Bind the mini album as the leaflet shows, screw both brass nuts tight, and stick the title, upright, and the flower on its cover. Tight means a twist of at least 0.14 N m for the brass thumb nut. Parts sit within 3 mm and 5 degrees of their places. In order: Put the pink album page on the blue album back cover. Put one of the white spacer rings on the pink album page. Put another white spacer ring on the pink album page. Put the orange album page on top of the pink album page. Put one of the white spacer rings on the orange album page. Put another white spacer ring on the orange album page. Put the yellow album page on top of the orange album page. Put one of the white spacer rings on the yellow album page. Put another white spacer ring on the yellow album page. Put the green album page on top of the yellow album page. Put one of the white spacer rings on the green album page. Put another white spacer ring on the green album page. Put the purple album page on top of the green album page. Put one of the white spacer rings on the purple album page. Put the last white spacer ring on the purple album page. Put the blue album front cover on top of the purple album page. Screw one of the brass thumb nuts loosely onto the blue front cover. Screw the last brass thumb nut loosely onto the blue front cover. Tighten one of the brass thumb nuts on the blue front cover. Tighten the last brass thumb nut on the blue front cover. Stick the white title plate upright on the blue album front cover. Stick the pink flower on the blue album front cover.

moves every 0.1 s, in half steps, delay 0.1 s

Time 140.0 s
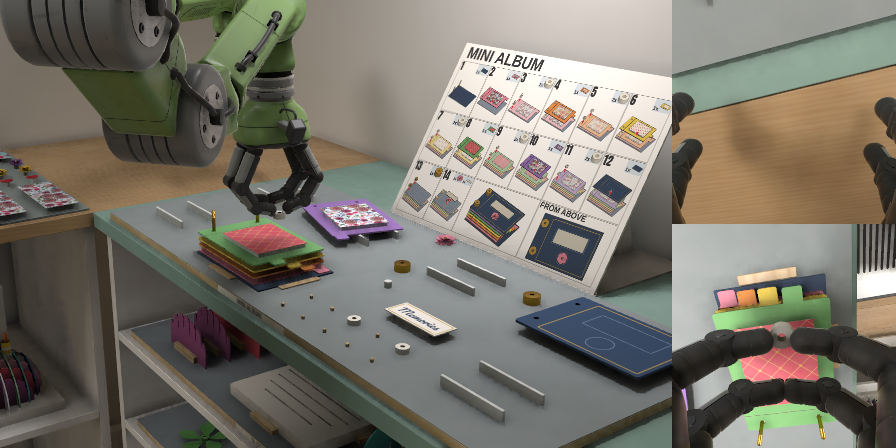C519 R479597542501600499411500454009t518487631i518512631m482506629r482494629e459549466 L456600653500600500406500467122t518569647i518431646m482431647r482569647e423527583

R467498608
R467498608
R471496600
R475496586
R482498558
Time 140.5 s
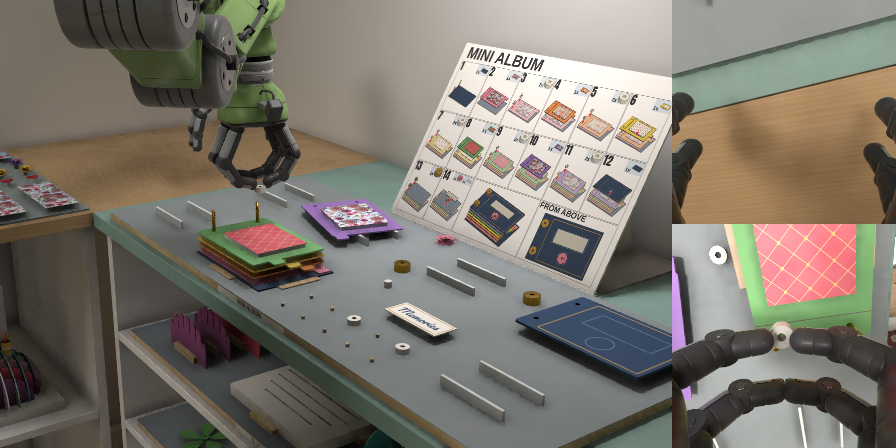C519 R471597570501600498411500454009t518487631i518511631m482506629r482494629e460541492 L456600653500600500406500467122t518569647i518431646m482431647r482569647e423527583

R492498526
hold
hold
hold
hold
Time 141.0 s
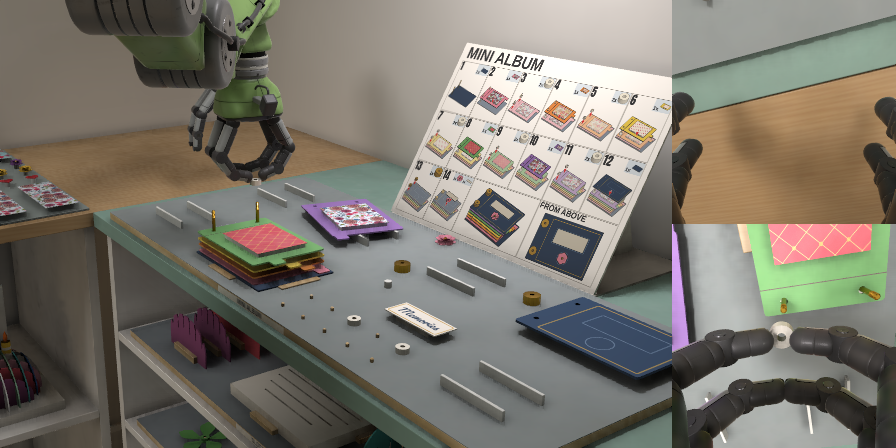C519 R469597576500600500411500454009t518487631i518512631m482506629r482494629e460537499 L456600652500600500406500467122t518569647i518431646m482431647r482569647e423527583

R502512492
R504522488
R502524486
R502518492
R500516494
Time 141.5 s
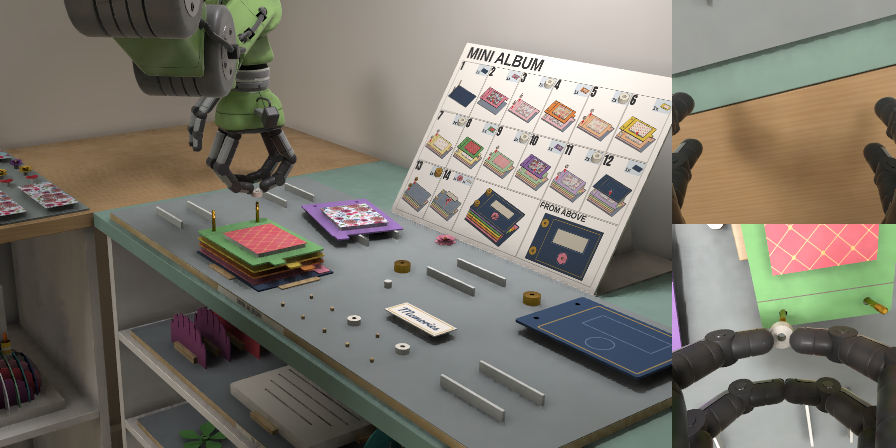C519 R470601574500600500411500454009t518487631i518512631m482506629r482494629e460539498 L456600653500600500406500467122t518569647i518431646m482431647r482569647e423527583

R500514496
R500512498
R500512498
hold
hold
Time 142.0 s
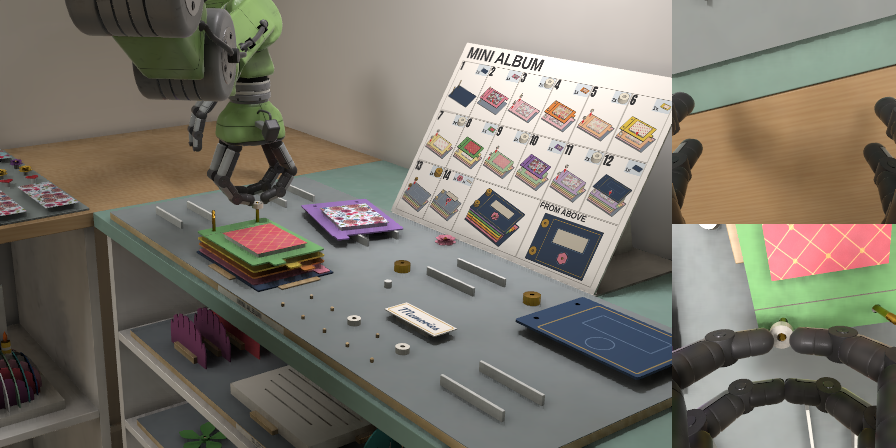C519 R470605574500600500411500454009t518487631i518512631m482506629r482494629e460540497 L456600653500600500406500467122t518569647i518431646m482431647r482569647e423527583

hold
hold
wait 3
R500510496
R498522496
R498524496
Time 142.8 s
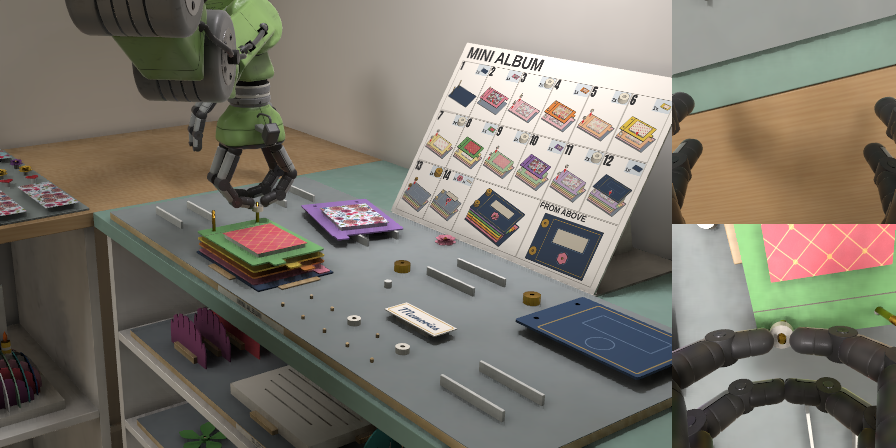C519 R470607574500600500411500454009t518487631i518512631m482506629r482494629e460540497 L456600653500600500406500467122t518569647i518431646m482431647r482569647e423527583

R500518496
R500508498
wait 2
R500498496
Rt500504497i500494497m500497498r500503498
Rt500501499i500498499m500499499r500501499
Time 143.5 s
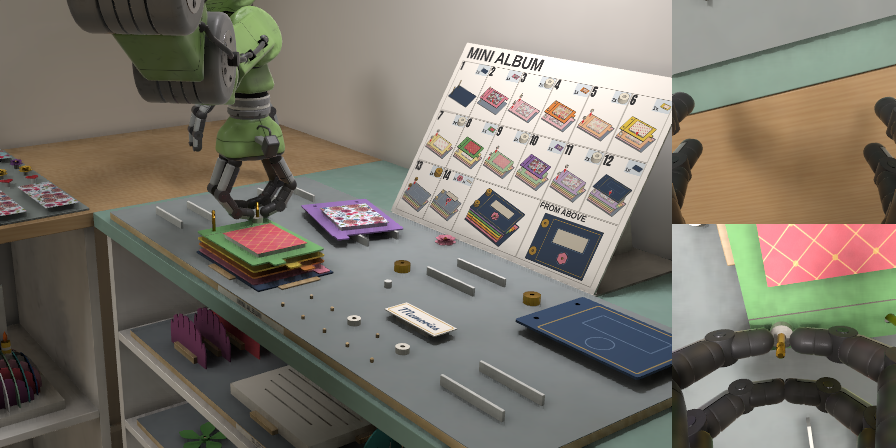C519 R470610574500600500411500454009t518487631i518512631m482506629r482494629e460541497 L456600653500600500406500467122t518569647i518431646m482431647r482569647e423527583

Rt500499500i500501500m500501500r500499500
Rt500498500m500501500r500499500
Rt500497500i500503500m500502500r500498500
Rt500495500i500506500m500508500r500492500
Rt500494500i500507500m500511501r500489501
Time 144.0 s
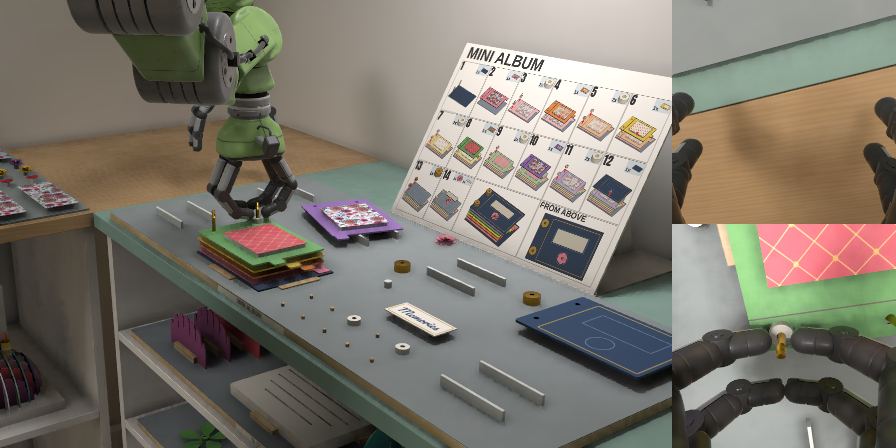C519 R470610574500600500411500454012t518485631i518512631m482508629r482492630e460541497 L456600653500600500406500467122t518569647i518431646m482431647r482569647e423527583

Rt500497500m500510501r500490501
hold
hold
hold
Rm500501500r500499500
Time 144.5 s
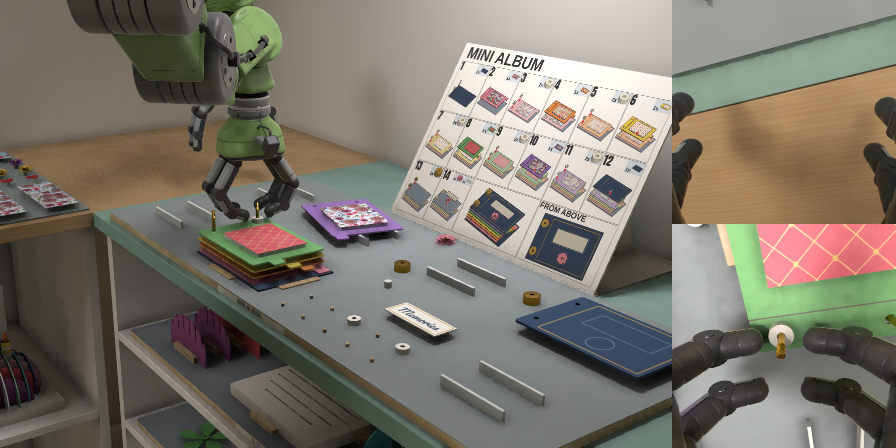C519 R470610574500600500411500454023t518480631i518519631m482519630r482481631e460541497 L456600653500600500406500467122t518569647i518431646m482431647r482569647e423527583

R500494498
R500476498
R500458494
R510448474500498500500
R520452450
R532470426498496502500
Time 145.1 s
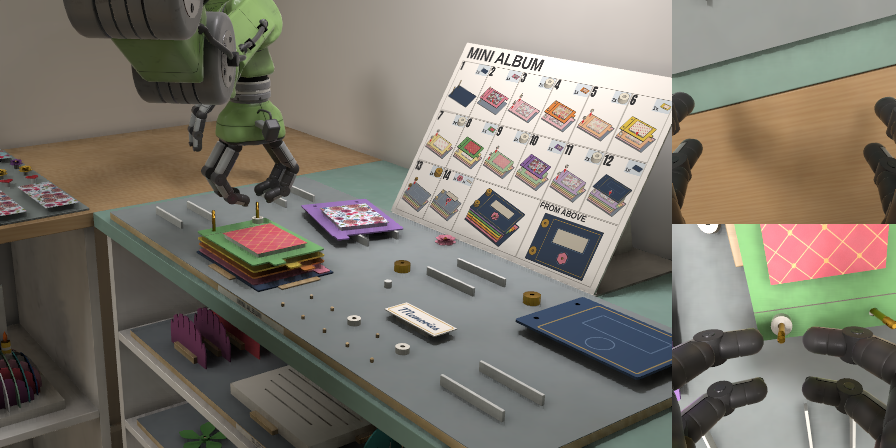C519 R471603573501600500411501454023t518480631i518519631m482520630r482481631e460541495 L456600653500600499406500467122t518569647i518431646m482431647r482569647e423527583

R541490410498494502500
R547500402498494500500
R547500402498494500500
R547500402498494500500
R547502402498494500500
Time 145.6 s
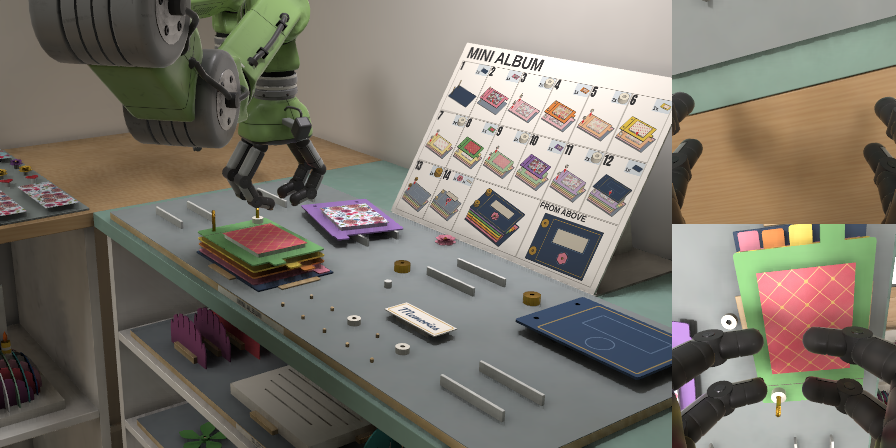C519 R481599551500600501414500450023t518480631i518519631m482520630r482480631e462548476 L456600652500600499406500467122t518569647i518431646m482431647r482569647e423527583

R547502400498494498500
R547500400498494498500
R545502400498494500500
R545508402498494500500
R545522406
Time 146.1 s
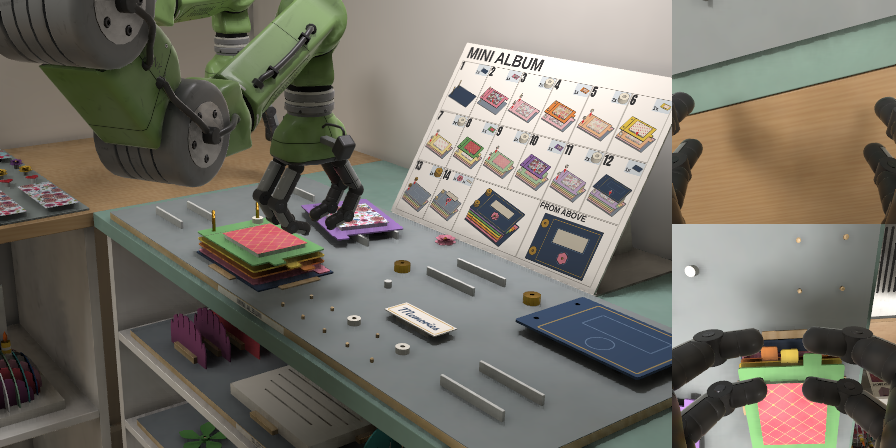C519 R493599525500600501416500445023t518480631i518519631m482520630r482480631e460551456 L456600653500600499406500467122t518569647i518431646m482431647r482569647e423527583

R543532412498496498500
R532536430
R522534450
R510520474498500500500
R502508488
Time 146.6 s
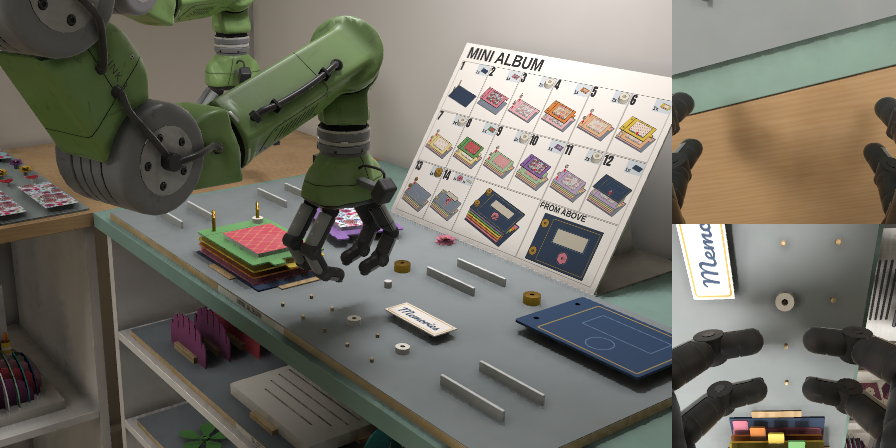C519 R502606506500600501418500443023t518480631i518519631m482520630r482480631e455554445 L456600652500600500406500467122t518569647i518431646m482431647r482569647e423527583

hold
hold
R500514498
R500530498
R500538498
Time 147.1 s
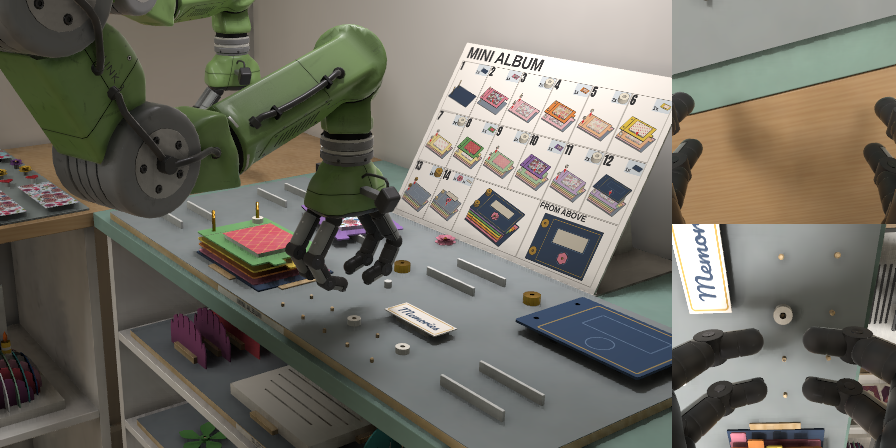C519 R503608505500600500418500443023t518480631i518519631m482520630r482480631e454554445 L456600653500600500406500467122t518569647i518431646m482431647r482569647e423527583

R500536498
R498532496
R498524498
R500514498
hold
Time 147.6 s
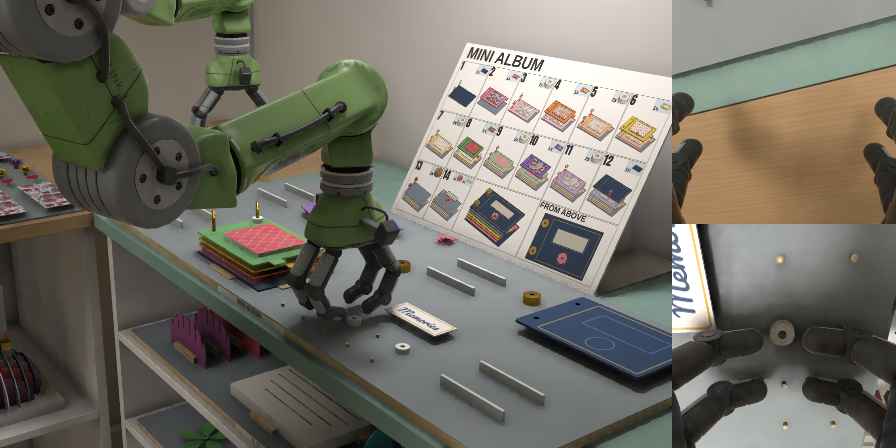C519 R503617505500600500418500443023t518480631i518519631m482520630r482480631e454556445 L456600653500600500406500467122t518569647i518431646m482431647r482569647e423527583

hold
hold
Rt500505499i500494499m500495500r500505500
hold
Rt500505500m500495500r500505500
Rt500503500i500495500m500495500r500505500
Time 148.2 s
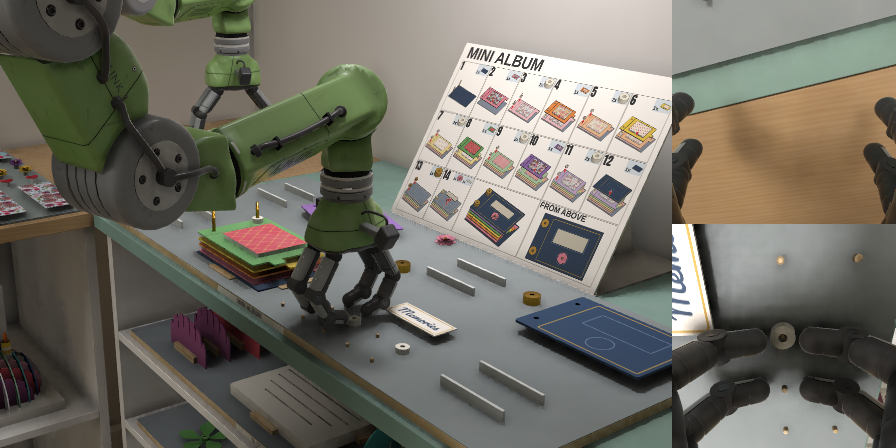C519 R503618505500600500418500443016t518484630i518516631m482517631r482483631e454556445 L456600653500600500406500467122t518569647i518431646m482431647r482569647e423527583

Rt500502500i500495500m500495500r500505500
Rt500503500m500495500r500505500
Rt500498500i500500499m500495500r500505500
Ri500501499m500495500r500505500
Rm500495500r500505500
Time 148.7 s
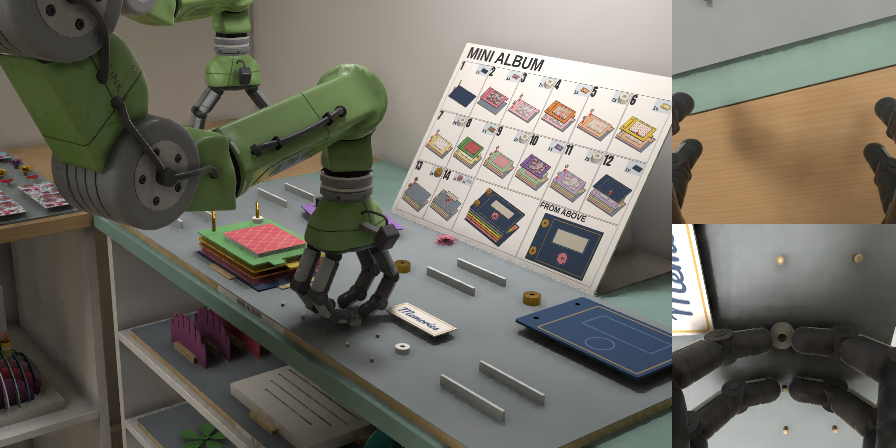C519 R503618505500600500418500443010t518486631i518512631m482510631r482490631e454556445 L456600653500600500406500467122t518569647i518431646m482431647r482569647e423527583

Rt500502499i500498499m500499499r500501499
Rt500505498i500494498m500497497r500503497
Rt500506500i500495500m500497500r500503500
Rt500501500i500499500m500499500r500501500
Rt500503498i500496497m500496498r500504498
R498496498t500504497i500493495m500494496r500506496
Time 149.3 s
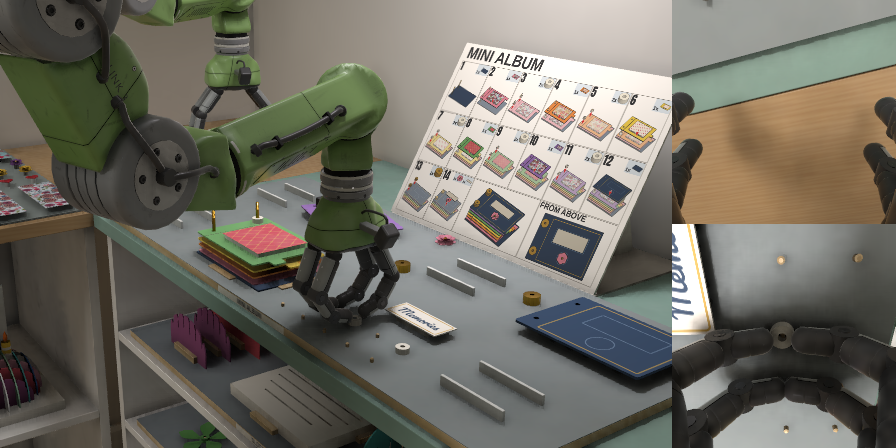C519 R503618505500600500418500443010t518487631i518513632m482507631r482493631e454556445 L456600653500600500406500467122t518569647i518431646m482431647r482569647e423527583

R500484498
R500466498t500506498m500494497r500506497
R500450498t500506497
R498436500i500493497r500506497
R496424502
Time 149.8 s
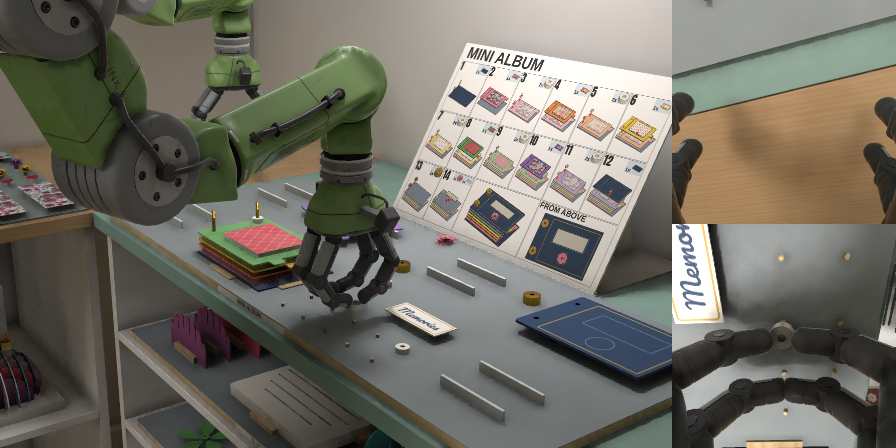C519 R503612505500600500418500443010t518487631i518512630m482506630r482494630e454555445 L456600653500600500406500467122t518569647i518431646m482431647r482569647e423527583

R484428520
R460448546
R442472568
R433488582
R431498584
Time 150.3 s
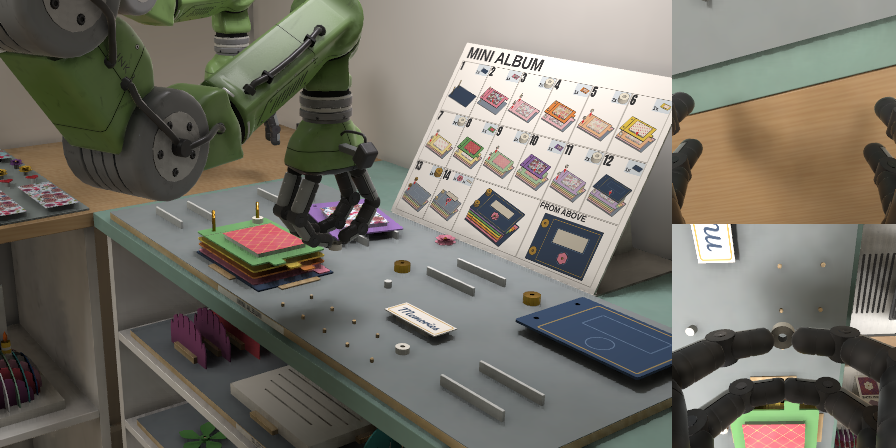C519 R495597514500600500418500443010t518487631i518513631m482506630r482494630e457551449 L456600652500600500406500467122t518569647i518431646m482431647r482569647e423527583

R429498584
R429498584
R429498584
R429500584
R427500586
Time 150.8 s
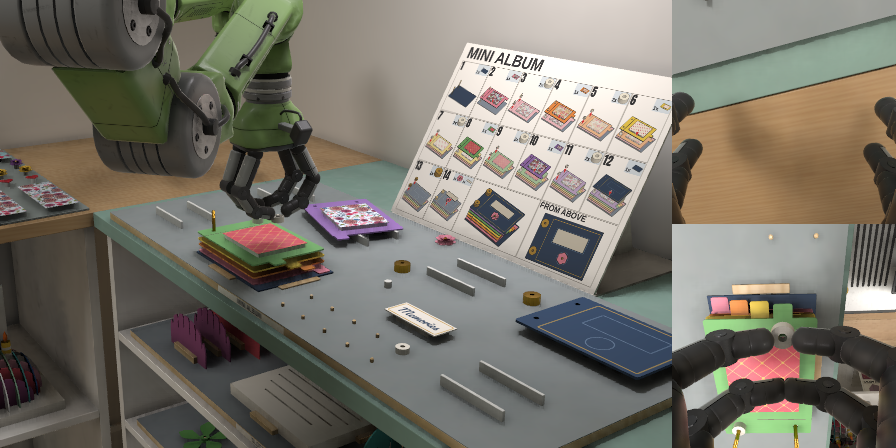C519 R477597537501600499418500443010t518487631i518513631m482506630r482494630e458551464 L456600653500600500406500467122t518569647i518431646m482431647r482569647e423527583

R429498586
R429498584
R435498578
R444498566
R462498546
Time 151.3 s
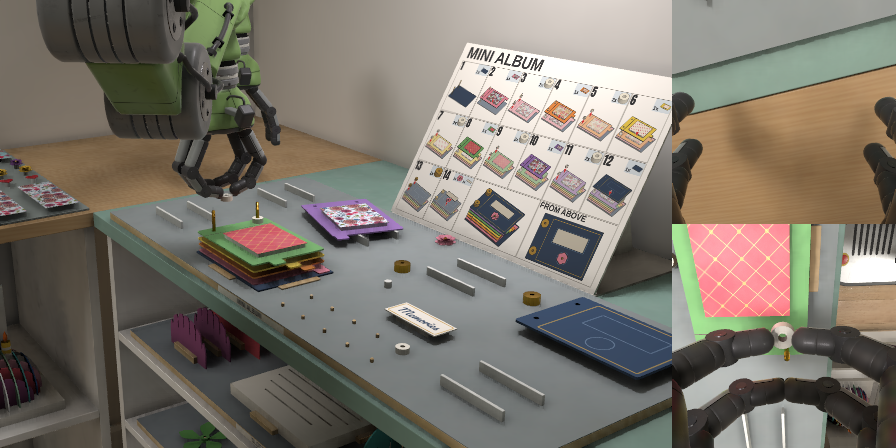C519 R459597559500600499418500443010t518487631i518513631m482506630r482494630e455546483 L456600653500600500406500467122t518569647i518431646m482431647r482569647e423527583

R482498520
hold
hold
hold
hold
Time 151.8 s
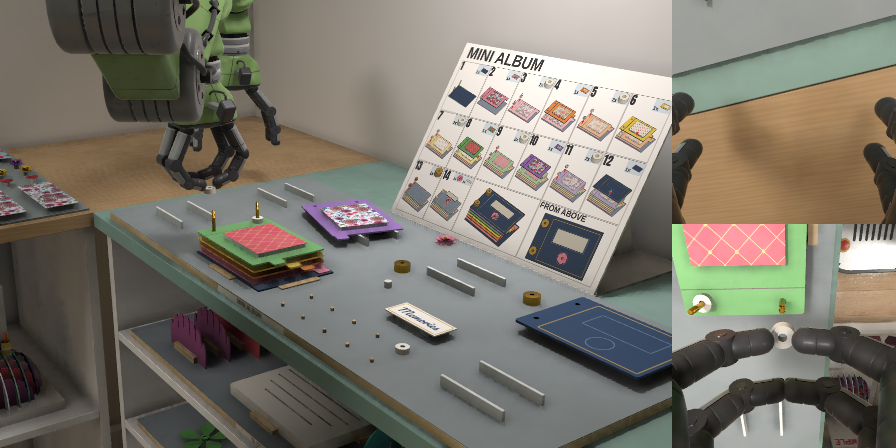C519 R454597566500600500418500443010t518487631i518513631m482506630r482494630e453544489 L456600653500600500406500467122t518569647i518431646m482431647r482569647e423527583

hold
R500500498
hold
hold
hold
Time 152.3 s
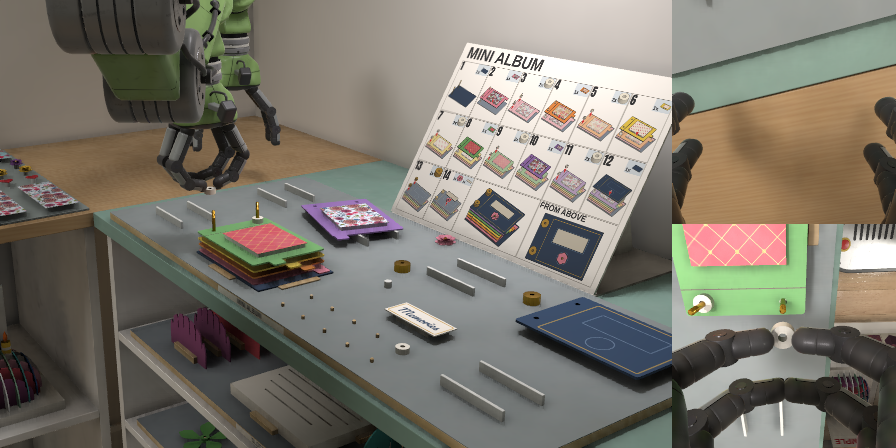C519 R454597566500600500418500443010t518487631i518513631m482506630r482494630e453544489 L456600653500600500406500467122t518569647i518431646m482431647r482569647e423527583

R504510492
R506520488
R506524490
R502520494
R500518496
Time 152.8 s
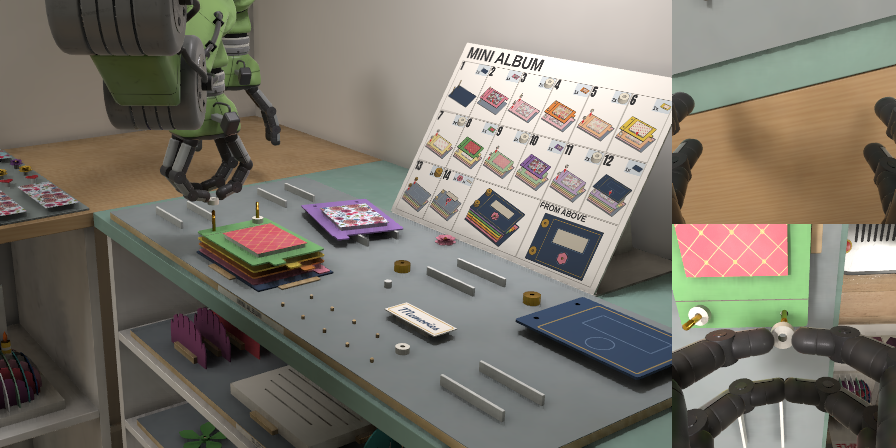C519 R455601564500600500418500443010t518487631i518513631m482506630r482494630e454546487 L456600653500600500406500467122t518569647i518431646m482431647r482569647e423527583

R500514496
R500512496
R500512496
hold
hold
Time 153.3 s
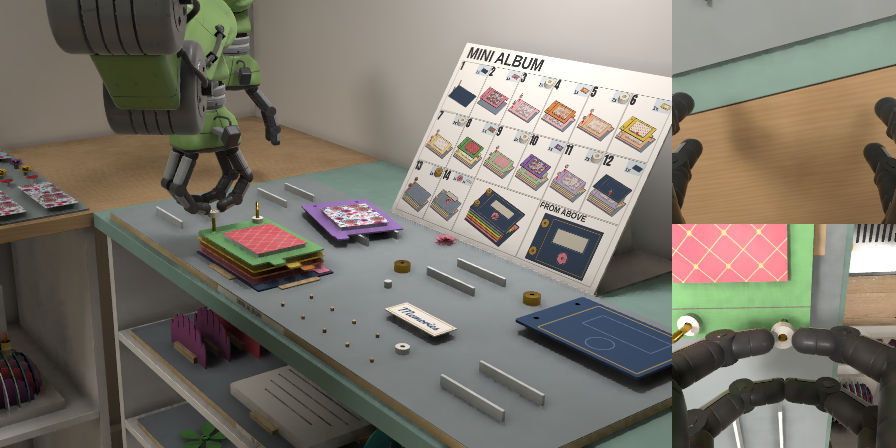C519 R455605564500600500418500443010t518487631i518513631m482506630r482494630e454547487 L456600653500600500406500467122t518569647i518431646m482431647r482569647e423527583

R500498498
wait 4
R498512498
R498524498
R500524498
R500516498
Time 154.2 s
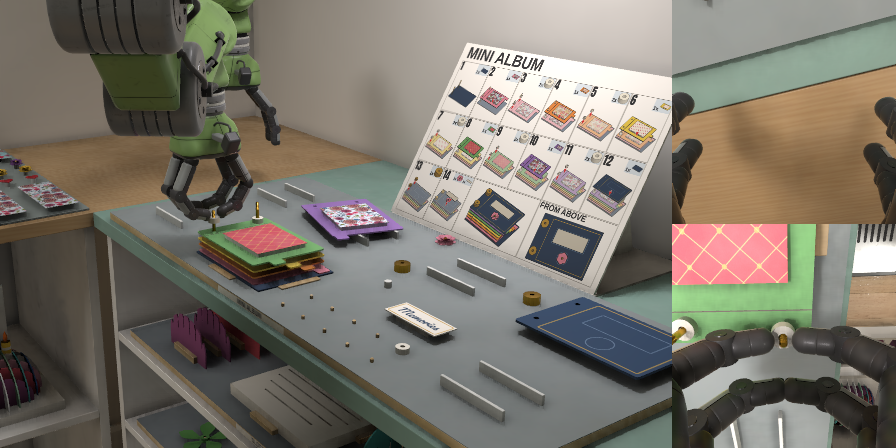C519 R455608564500600500418500443010t518487631i518513631m482506630r482494630e454548487 L456600653500600500406500467122t518569647i518431646m482431647r482569647e423527583

R500510496
hold
hold
hold
Rt500503498i500494497m500495498r500505498 L510482484
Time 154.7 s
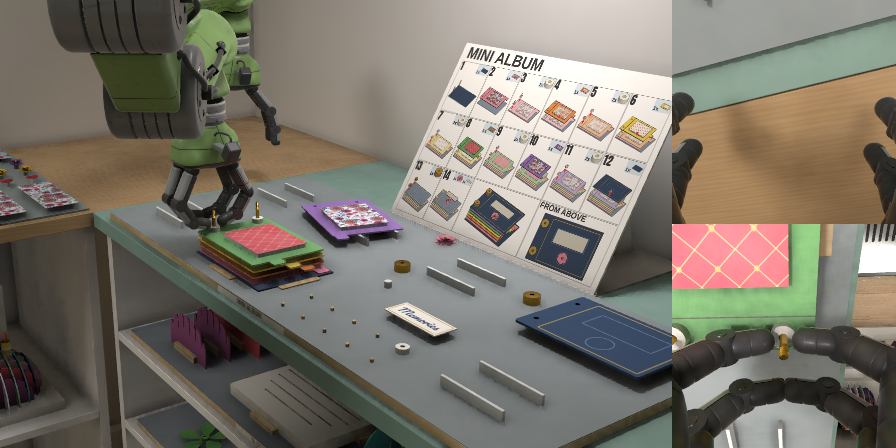C519 R455610564500600500418500443010t518487631i518513631m482506630r482494630e454548487 L456600653500600500406500467122t518569647i518431646m482431647r482569647e423527583

R500494498t500501499i500498499m500498499r500502499 L522470468
R500474496t500499500i500501500m500501500r500499500 L542474444
R502452492t500498500i500502500r500499500 L559486422e516526450
R520446472t500498500i500503500m500502500r500498500 L569494410500500500500e520530446
R540456448t500495500i500506500m500509500r500491500 L569498410
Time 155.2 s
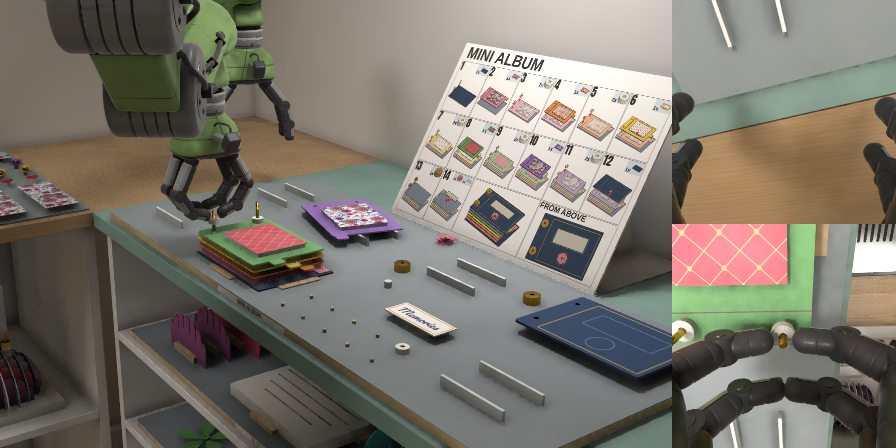C519 R455605564500600500418500443011t518486631i518513631m482507630r482493631e454547486 L464596642500600500406500467122t518569647i518431646m482431647r482569647e425531575

R557476424t500494500i500507500m500512500r500488500 L569500408
R567492410t500496500i500504500 L569500408
R571498406i500502499 L569498410
R573500408 L569498412
R573502406 L569498412
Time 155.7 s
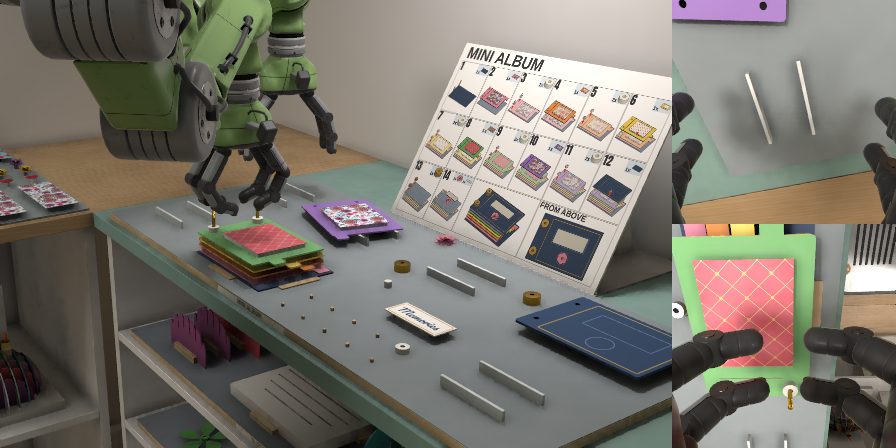C519 R470599545500600501418500443024t518480631i518520631m482519630r482481631e457550469 L482596619500600501406500467122t518569647i518431646m482431647r482569647e430536561

R573502406 L569500412
R573500406 L569506412
R571500406 L565512414
R571502406 L552516430
R573502406 L538516450
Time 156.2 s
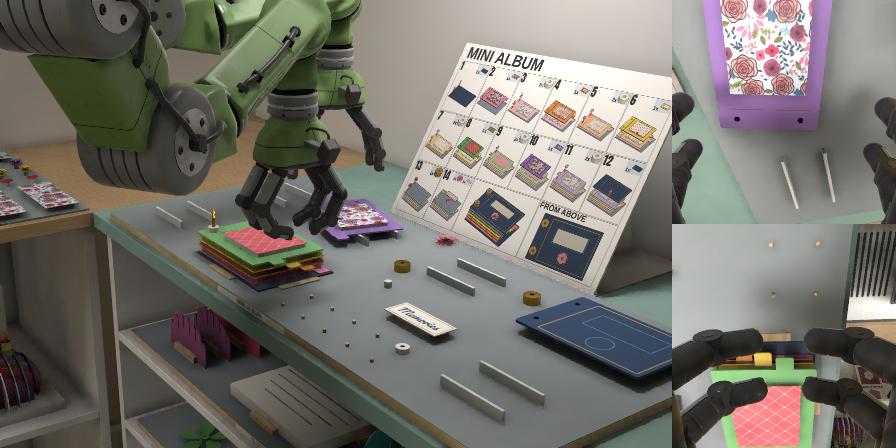C519 R489599521499600501418500443024t518480631i518520630m482519630r482481631e457552452 L501597596499600500406500467122t518569647i518431646m482431647r482569647e437535552

R573502406 L520510474
R571504408
R567516410 L498498498
R565530414
R552538430
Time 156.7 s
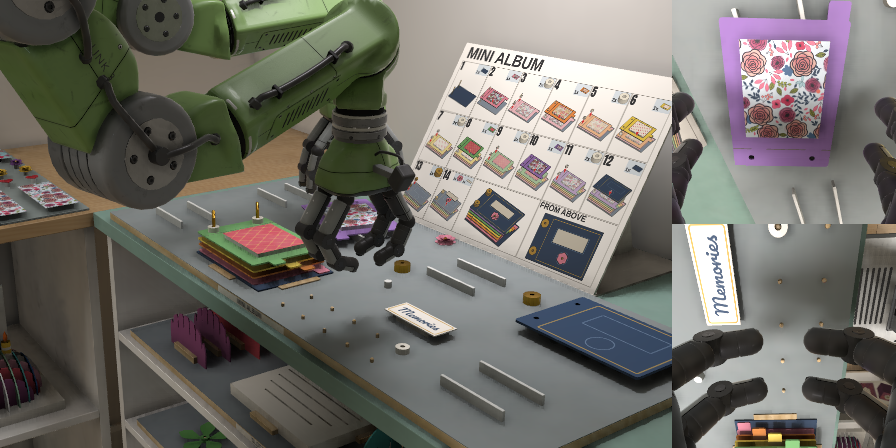C519 R507600497499600501418500443024t518480631i518520630m482519630r482481631e453551443 L506600589500600500406500467122t518569647i518431646m482431647r482569647e440535550

R538536452
R518524474
hold
R500500498
hold
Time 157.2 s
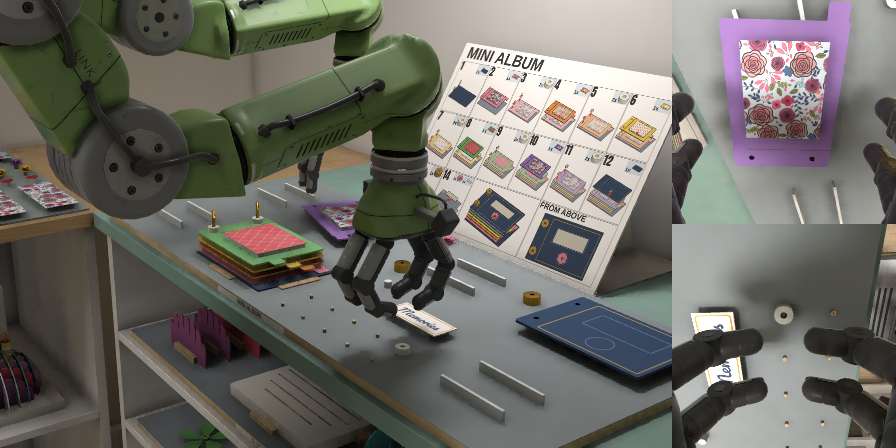C519 R516607486499600500418500443024t518480631i518520630m482519630r482481631e452553443 L506600589500600500406500467122t518569647i518431646m482431647r482569647e440535550

L496502500
L498522500
L500542498
L500552498
L500550500502500498500
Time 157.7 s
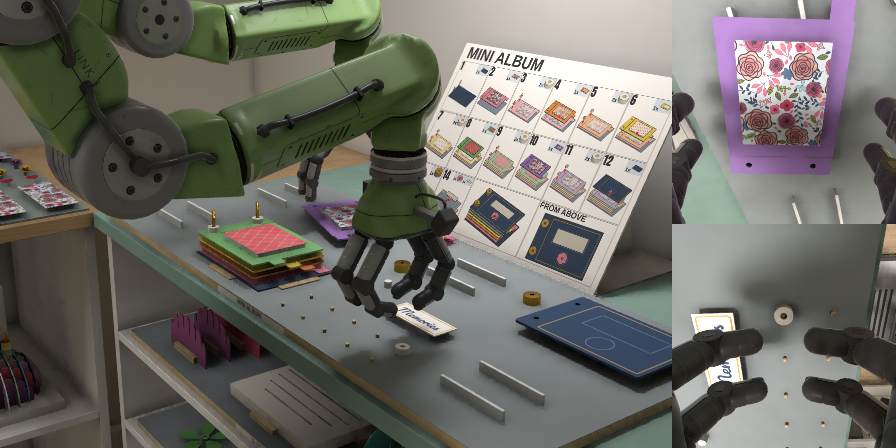C519 R516607486500600500418500443024t518480631i518520630m482519630r482481631e452553443 L506604589500600500406500467122t518569647i518431646m482431647r482569647e440536550

L498544500
L498534498e502516500
Re500500500 L498518498
hold
hold
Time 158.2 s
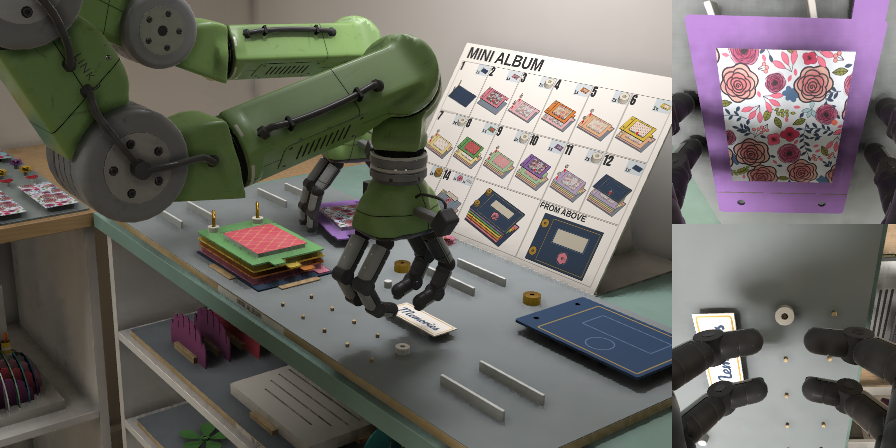C519 R516608486500600500418500443024t518480631i518520630m482519630r482481631e452553443 L506615589500600500406500467122t518569647i518431646m482431647r482569647e440539550

hold
Lt500497500i500503500m500503500r500497500
Lt500491500i500509500m500508500r500491500
Lt500488500i500512500m500512500r500488500
Lt500490500i500510500m500511500r500489500
Lt500498500i500501500m500501500r500499500
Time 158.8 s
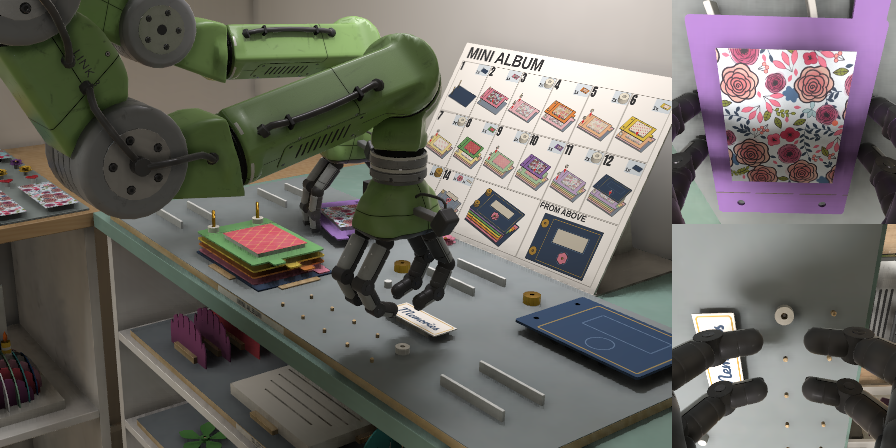C519 R516608486500600500418500443024t518480631i518520630m482519630r482481631e452553443 L506615589500600501406501467107t518562647i518438647m482438647r482562647e440539550

Lt500500501i500509502m500508502r500492502
Lt500494503i500518503m500516503r500484503
Lt500489502i500523502m500522502r500478502
Li500520502m500519502
Li500518502m500517502
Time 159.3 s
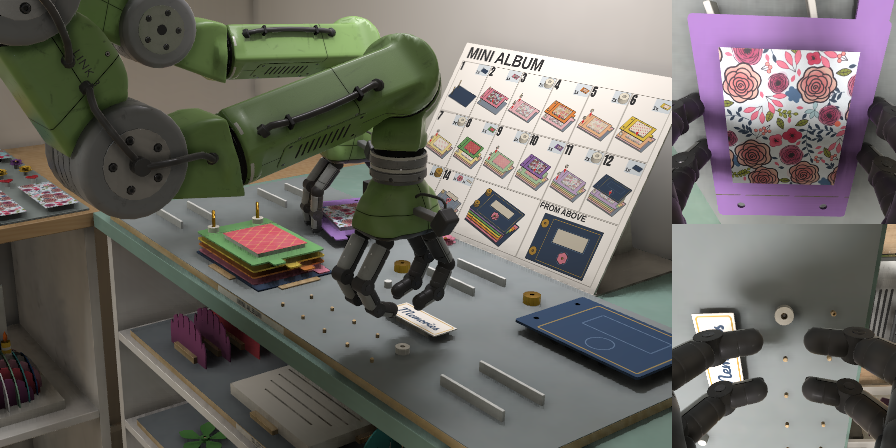C519 R516608486500600500418500443024t518480631i518520630m482519630r482481631e452553443 L506615589500600501406501467105t518562648i518441647m482441647r482561647e440539550

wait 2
Lm500518502
L500490500
L500482500
L498480498
L496482498
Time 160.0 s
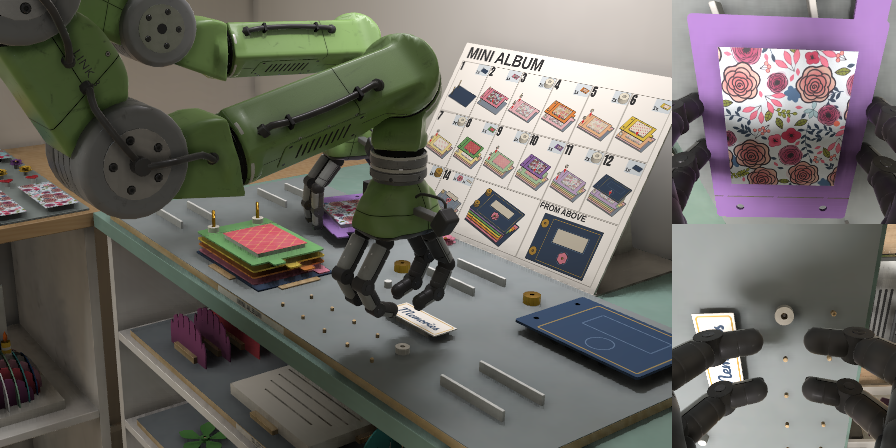C519 R516608486500600500418500443024t518480631i518520630m482519630r482481631e452553443 L506613590500600501406501467105t518561647i518441647m482441647r482560647e440539550

L498486498
hold
hold
hold
L494476492498500500500
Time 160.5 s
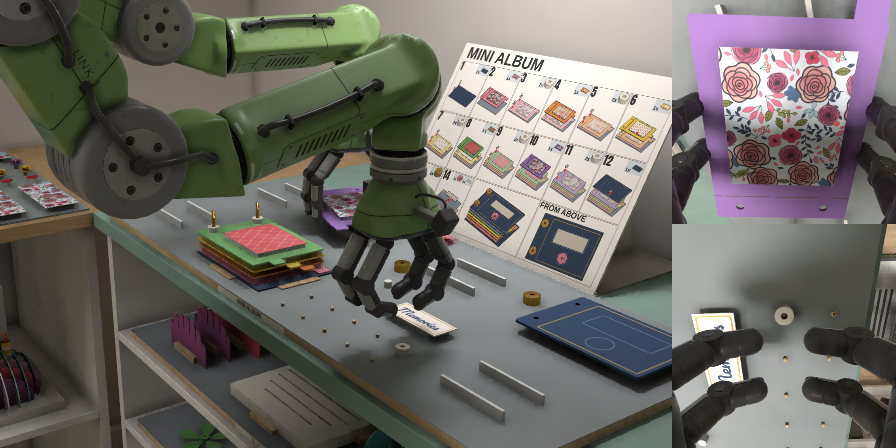C519 R516608486500600500418500443024t518480631i518520630m482519630r482481631e452553443 L506611589500600501406501467105t518561647i518441647m482441647r482560647e440538550

L486452482496498500500
L474442462494494498500
L462448440494490500500
L451468418496484500500
L445488406498480502500
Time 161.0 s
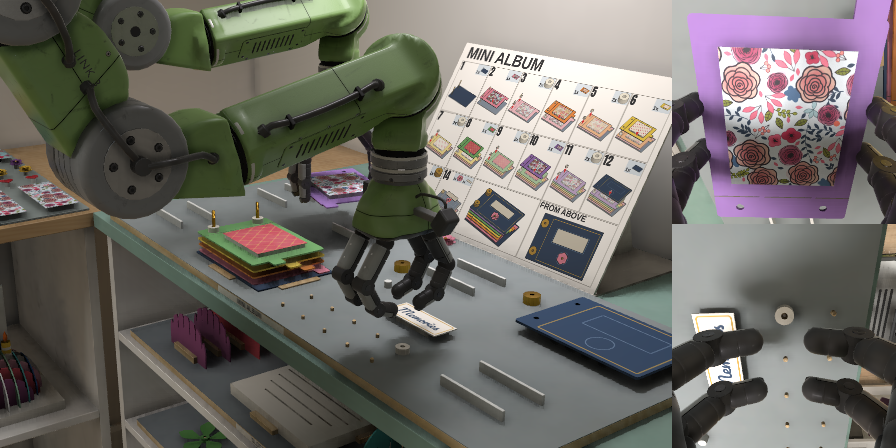C519 R516608486500600500418500443024t518480631i518520630m482519630r482481631e452553443 L501599580502600498407501462104t518561647i518441647m482441647r482560647e433539545

L441498400498478502500
L443500402498478502500e430520450
L443502404498480502500
L445504408498482502500
L453508422
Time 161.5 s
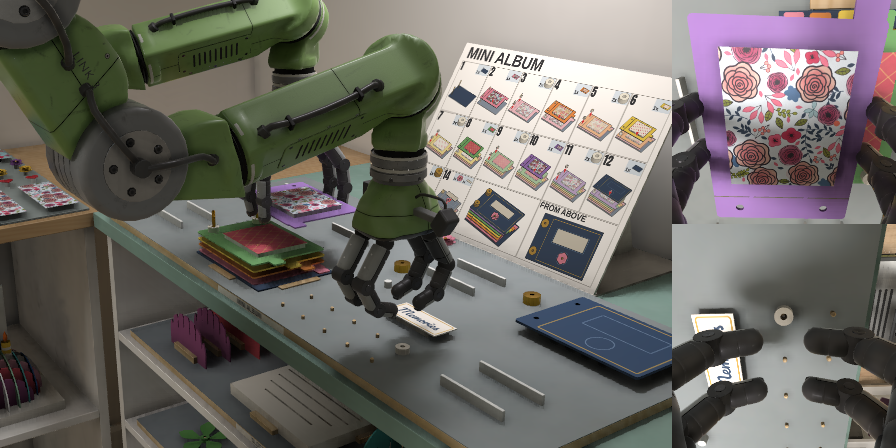C519 R516608486500600500418500443024t518480631i518520630m482519630r482481631e453553443 L486599554502600498416500445104t518561647i518441647m482441647r482560647e414544531

L464510442498496502500
L480506468
hold
hold
L498500500
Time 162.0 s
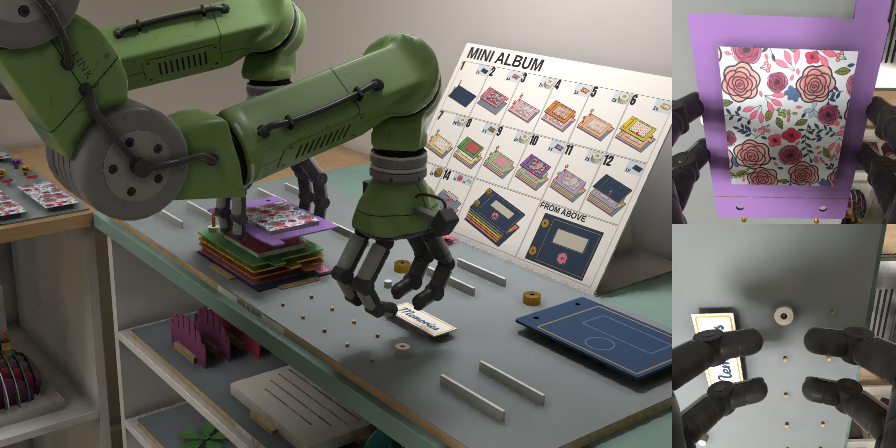C519 R516607486500600500418500443024t518480631i518520630m482519630r482481631e453553443 L479601544501600497418499443104t518561647i518441647m482441647r482560647e405544526

L496500500
L488500510
L482500524498500500500
L478502530
L478502528
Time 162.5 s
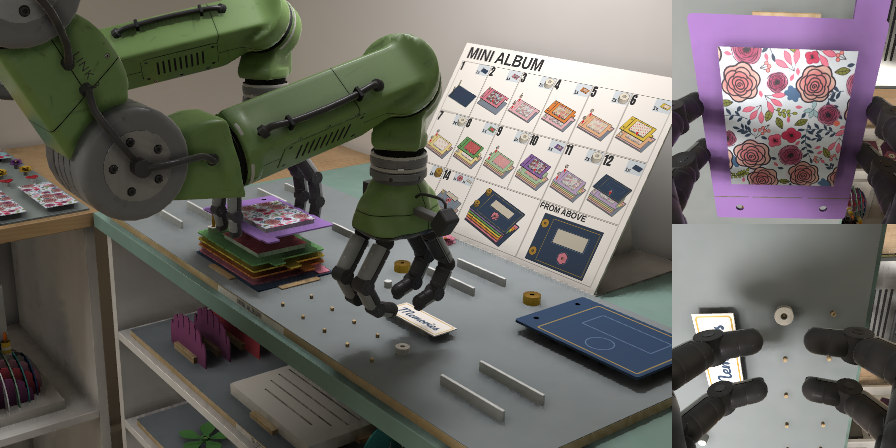C519 R516607486500600500418500443024t518480631i518520630m482519630r482481631e453553443 L477601548501600496418499443104t518561647i518441647m482441647r482560647e404544526

L486502518
hold
hold
hold
hold
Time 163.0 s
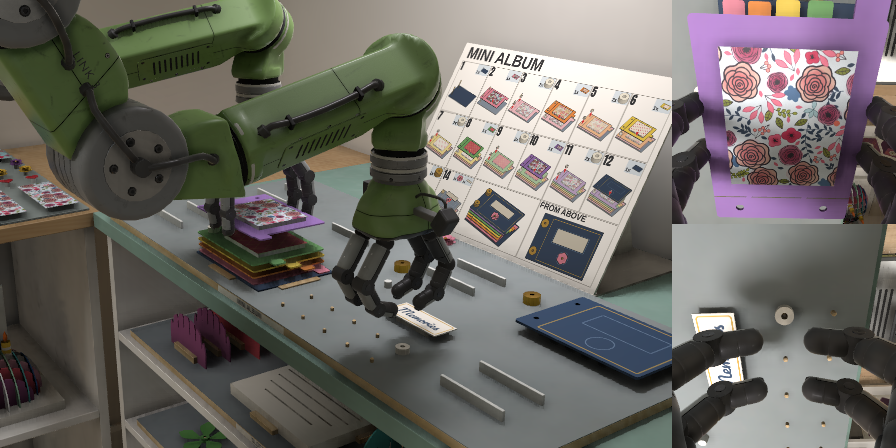C519 R516608486500600500418500443024t518480631i518520630m482519630r482481631e453553443 L475602551501600496418498443104t518561647i518441647m482441647r482560647e403545526

L498502500
L498508500
L498512498
L498510498500498498500
hold
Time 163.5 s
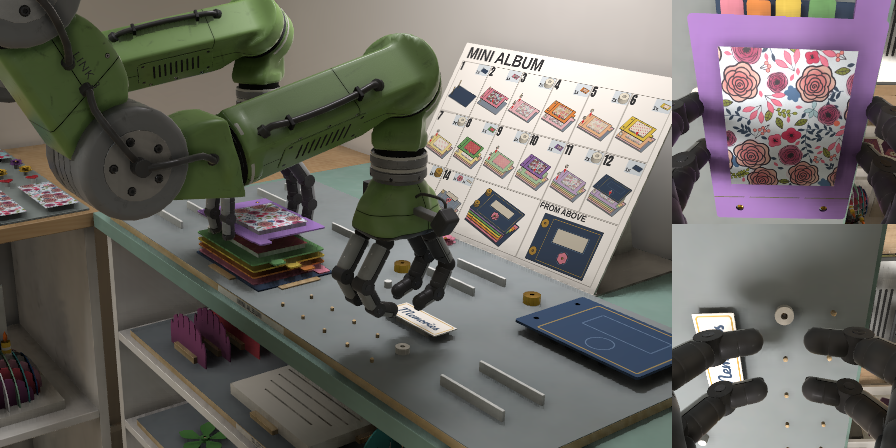C519 R516608486500600500418500443024t518480631i518520630m482519630r482481631e453553443 L475604551501600496418498443104t518561647i518441647m482441647r482560647e403545526

hold
hold
L500510500
L500520500
L498520498
